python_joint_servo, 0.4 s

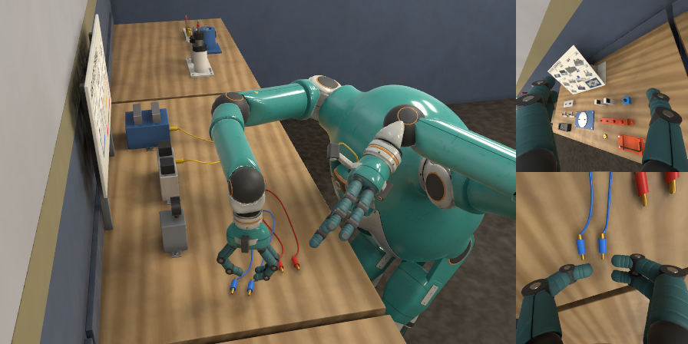R joints 128 22 -85 70 103 -85 -69, 509 108 53, 0 0 -100, -80 60 0, 24, tips 0 -21 129, 12 20 131, -12 20 130. L joints 28 113 38 128 -107 84 -74, 501 360 332, 83 25 -50, -23 -67 -71, 126, tips 0 75 145, 12 -74 147, -12 -74 147. Torso joints 370. Base. Camera 934 906 859, -42 -75 -51, -87 49 0
right.servo_j([2.242, 0.384, -1.488, 1.225, 1.806, -1.475, -1.197])
right.gripper.move(0.024)
right.move_thumb(0.000, -0.021, 0.129)
right.move_index(0.012, 0.020, 0.131)
right.move_middle(-0.012, 0.020, 0.130)
left.servo_j([0.489, 1.967, 0.666, 2.229, -1.865, 1.468, -1.292])
left.gripper.move(0.126)
left.move_thumb(0.000, 0.075, 0.145)
left.move_index(0.012, -0.074, 0.147)
left.move_middle(-0.012, -0.074, 0.147)
torso.move(0.370)
base.move(0.000, 0.000, 0.000)

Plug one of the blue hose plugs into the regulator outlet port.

right.servo_j([2.253, 0.418, -1.550, 1.362, 1.748, -1.403, -1.088])
right.move_index(0.012, 0.020, 0.130)
right.move_middle(-0.012, 0.020, 0.131)
left.servo_j([0.488, 1.967, 0.665, 2.230, -1.866, 1.467, -1.292])
